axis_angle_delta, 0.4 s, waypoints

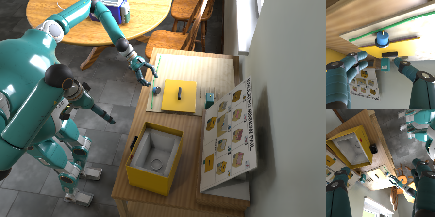R 404 -206 1223, 11 29 -95, -94 35 0, 126, tips 0 -75 146, 12 74 147, -12 74 147. L 494 291 916, 70 -30 -65, 39 92 0, 56, tips 0 37 146, 12 -36 147, -12 -36 147. Base. Camera 733 -736 1942, -11 63 -77, 98 17 0

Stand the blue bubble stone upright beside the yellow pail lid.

right position: 0.0 0.0 0.0
left position: 1.3 -0.4 -6.3; rotation: 0.82 0.56 0.11 0.1; gripper: 5.6; thumb: 0.0 0.0 0.0; index: 0.0 0.0 0.0; middle: 0.0 0.0 0.0
base: 0.0 0.0 0.0
